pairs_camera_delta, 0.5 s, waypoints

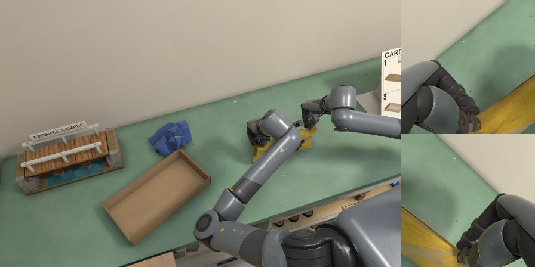R 394 -33 1175, 10 69 72, -39 -64 67, 0, tips 15 37 124, 24 49 125, 6 51 125, -13 47 121. L 215 27 1141, 9 68 72, 32 67 -67, 0, tips 17 -35 125, 24 -51 125, 6 -50 126, -13 -47 121. Camera 1027, -7 -63 -77

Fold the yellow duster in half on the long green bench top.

R: position x=-10 y=-8 z=+39 rotation rx=-5.0 ry=+1.6 rz=-0.9 grip=+1 thumb thumb_x=+3 thumb_y=+19 thumb_z=-7 index index_x=-1 index_y=-11 index_z=-4 middle middle_x=+0 middle_y=-4 middle_z=-2 ring ring_x=+0 ring_y=+0 ring_z=+0 | L: position x=-10 y=-7 z=+38 rotation rx=-5.2 ry=+1.8 rz=-1.0 thumb thumb_x=+2 thumb_y=-20 thumb_z=-7 index index_x=-1 index_y=+12 index_z=-4 middle middle_x=+0 middle_y=+8 middle_z=-3 ring ring_x=+0 ring_y=+0 ring_z=+0
